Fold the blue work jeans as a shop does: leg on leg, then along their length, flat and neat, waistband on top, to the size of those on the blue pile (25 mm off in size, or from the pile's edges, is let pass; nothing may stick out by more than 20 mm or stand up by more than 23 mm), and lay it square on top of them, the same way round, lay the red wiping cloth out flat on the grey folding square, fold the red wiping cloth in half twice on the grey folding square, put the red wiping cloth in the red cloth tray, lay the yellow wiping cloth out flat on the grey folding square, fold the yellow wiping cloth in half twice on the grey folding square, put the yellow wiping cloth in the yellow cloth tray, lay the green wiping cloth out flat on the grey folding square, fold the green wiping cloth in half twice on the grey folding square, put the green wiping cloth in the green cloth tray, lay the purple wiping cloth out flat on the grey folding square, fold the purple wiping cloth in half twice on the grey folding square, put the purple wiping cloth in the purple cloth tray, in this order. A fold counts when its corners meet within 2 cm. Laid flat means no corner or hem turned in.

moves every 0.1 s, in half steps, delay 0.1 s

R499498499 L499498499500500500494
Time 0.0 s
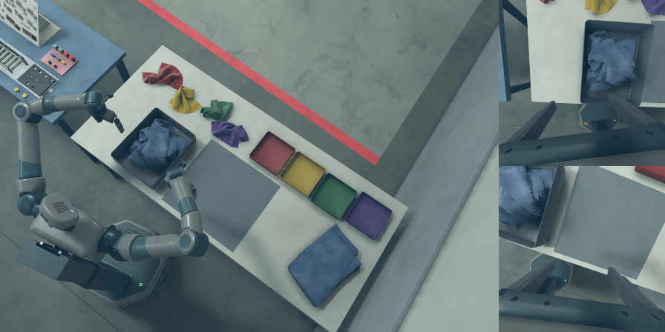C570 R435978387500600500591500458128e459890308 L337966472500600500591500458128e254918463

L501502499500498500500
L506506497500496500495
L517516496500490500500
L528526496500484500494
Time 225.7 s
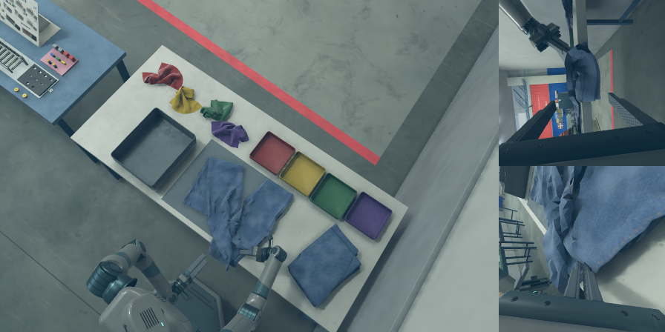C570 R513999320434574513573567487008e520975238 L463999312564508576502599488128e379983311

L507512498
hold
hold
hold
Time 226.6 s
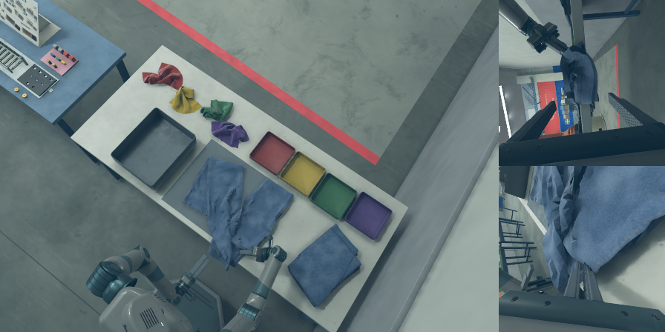C570 R513999320434574513573567487008e520975238 L465999313561503579503600495128e384985304

L530510533507486507500
L531506537504490504500
L532504542
L532500548
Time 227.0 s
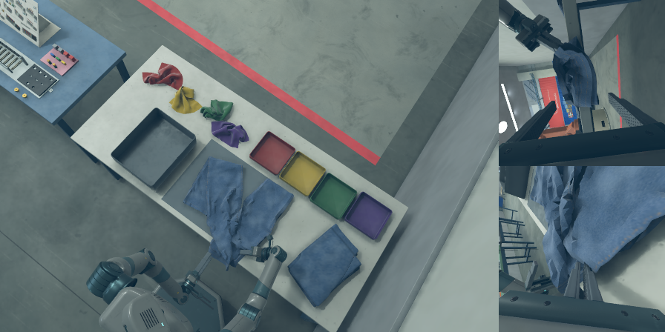C570 R513999320434574513573567487008e520975238 L470999318556501583500600499128e391985300

L532498551
L532498548
L527498541
L523498532
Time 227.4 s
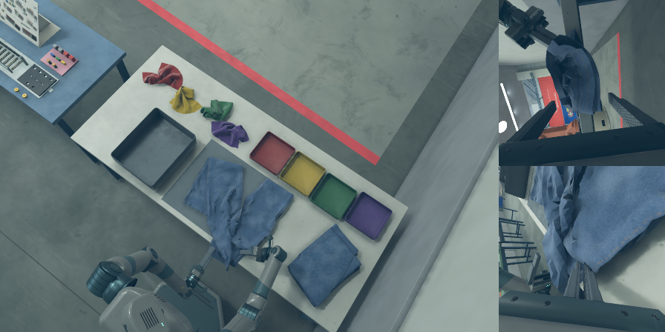C570 R513999320434574513573567487008e520975238 L475999326555502584499600499128e394984303

L514492521
L506486508
L500476500
L497470497
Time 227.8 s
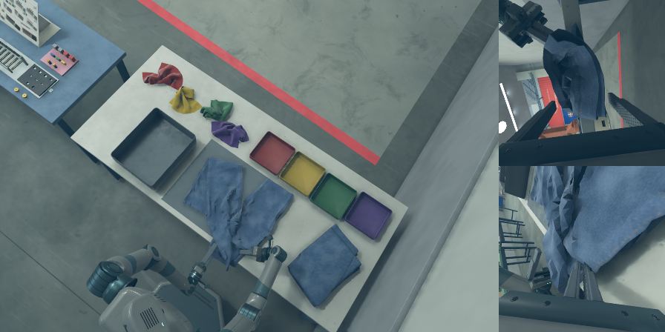C570 R513999320434574513573567487008e520975238 L478999329555502584499600498128e396983305

L493466493
L488466489
L487468485e488494519
L488474484
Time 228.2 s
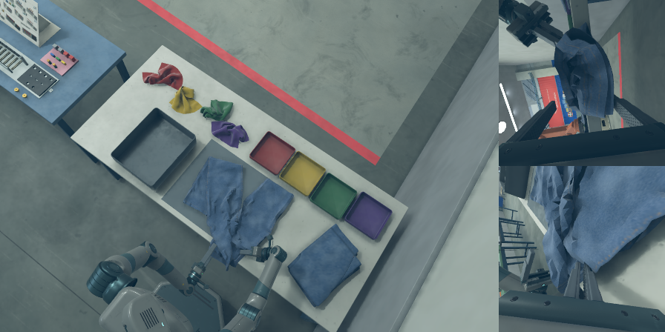C570 R513999320434574513573567487008e520975238 L477999328555502584499600498128e393983309

hold
hold
hold
hold
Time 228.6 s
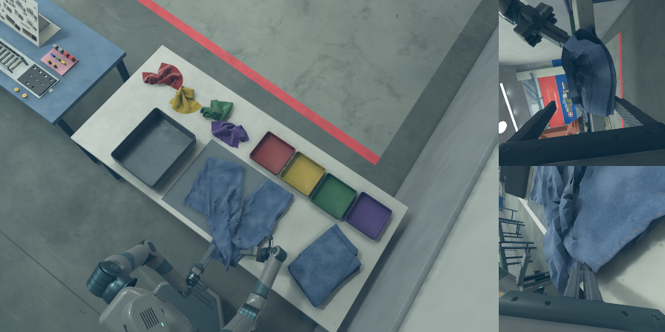C570 R513999320434574513573567487008e520975238 L475999326555502583499600498128e391982310

L498498496501500501485
L497500494500500500470
L497500492
L495502490500500500484
L494502489
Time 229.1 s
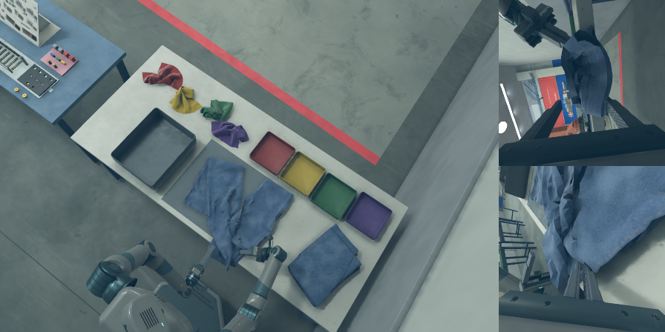C570 R513999320434574513573567487008e520975238 L475999326555502583499600498098e391982310

L494504489500500500483
L492504490
L494504492500498500483
L494504492
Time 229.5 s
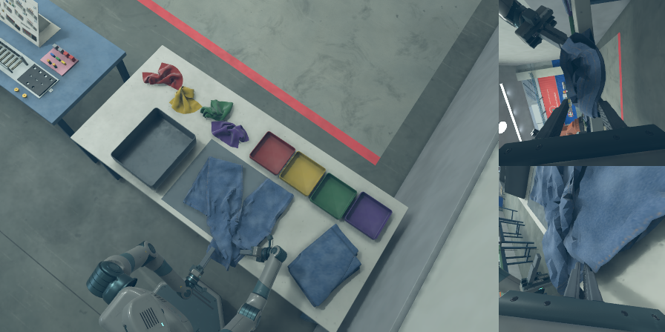C570 R513999320434574513573567487008e520975238 L474999324555502583499600498065e391982309

L495504493
hold
hold
hold
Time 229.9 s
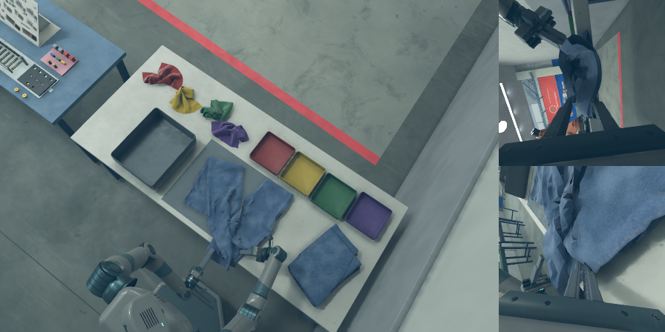C570 R513999320434574513573567487008e520975238 L474999323554502584499600498048e391983307

hold
hold
L497498497501500499492
L496498496501500499484
L494498495
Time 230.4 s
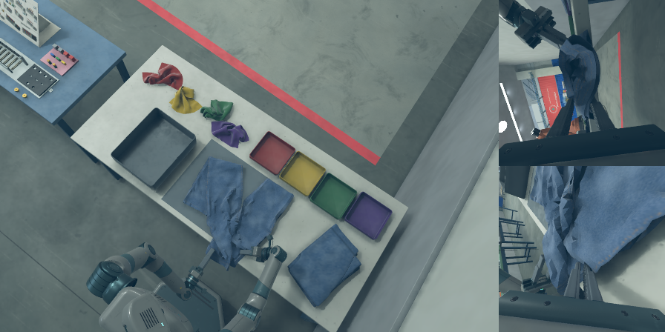C570 R513999320434574513573567487008e520975238 L474999323554502584499600498032e391983307

L495498493500500500490
L495500493
L495500493500500500490
L494500495
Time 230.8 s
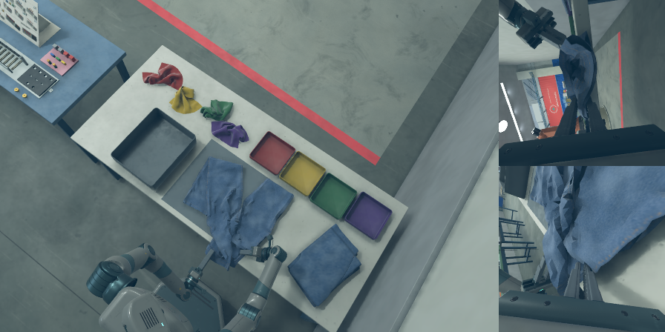C570 R513999320434574513573567487008e520975238 L473999322554502584499600499013e391983307

L496500496500500500494
L496500496
L496500496
hold
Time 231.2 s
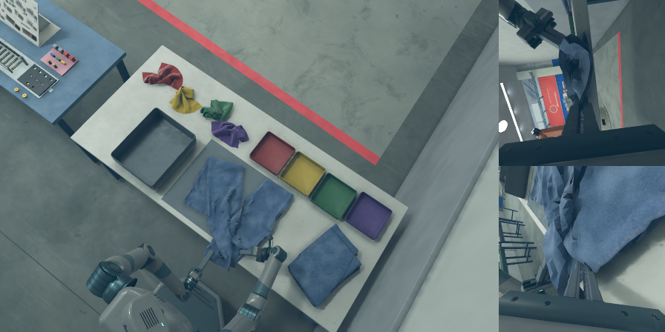C570 R513999320434574513573567487008e520975238 L472999322554502584499600498007e390983306

hold
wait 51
R506490497
R515476498
R528454496
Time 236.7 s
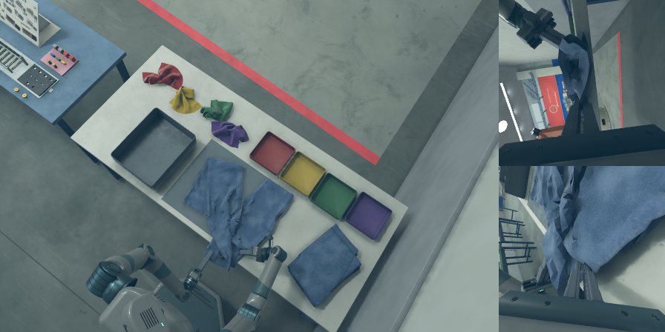C570 R514999320434574513573567487009e520975238 L472999321554502584499600498007e390983306

R535438494500500500503
R534440490
R531450487501498499510
R523464483503498494500
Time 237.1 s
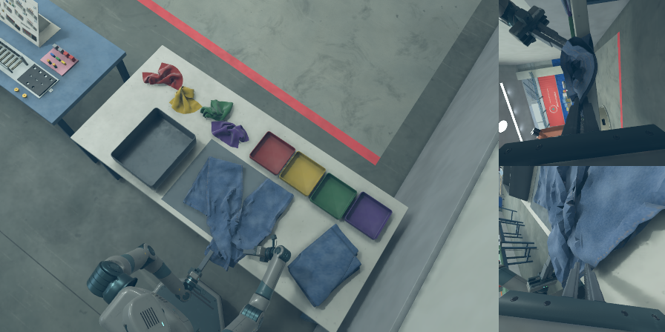C570 R519999319434574513573567486012e523974236 L472999321554502584499600498007e390983306

R519476479504496490510
R514484472506494484500
R510488468509492481510
R504492463512490475500
